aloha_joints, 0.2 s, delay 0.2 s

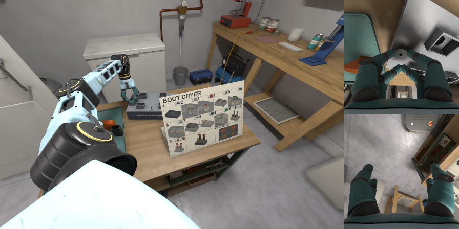R joints -11 131 25 119 -49 79 129, 381 -260 314, 0 0 -100, 0 100 0, 112, tips 19 -66 131, 19 66 131, -19 66 131, -19 -66 131. L joints 33 74 -26 53 -97 100 -55, 368 612 100, -12 -23 -96, 89 -46 0, 21, tips 19 17 130, 19 -20 131, -19 -5 128, -19 5 129. Torso joints 704. Base. Head 42 48. Camera 110 53 603, 50 45 -74, 67 -74 0
[0.575, 1.286, -0.460, 0.930, -1.689, 1.753, -0.962, 0.18, 0.019, 0.017, 0.130, 0.019, -0.020, 0.131, -0.019, -0.005, 0.128, -0.019, 0.005, 0.129, -0.189, 2.295, 0.442, 2.084, -0.862, 1.375, 2.249, 1.00, 0.019, -0.066, 0.131, 0.019, 0.066, 0.131, -0.019, 0.066, 0.131, -0.019, -0.066, 0.131, 0.704, 0.000, 0.000, 0.000, 0.734, 0.839]

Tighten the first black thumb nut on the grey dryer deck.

[0.646, 1.265, -0.522, 0.925, -1.782, 1.797, -1.319, 0.05, 0.019, -0.001, 0.123, 0.019, 0.013, 0.114, -0.019, 0.019, 0.113, -0.019, -0.019, 0.113, -0.190, 2.296, 0.443, 2.083, -0.861, 1.375, 2.249, 1.00, 0.019, -0.066, 0.131, 0.019, 0.066, 0.131, -0.019, 0.066, 0.131, -0.019, -0.066, 0.131, 0.704, 0.000, 0.000, 0.000, 0.734, 0.839]
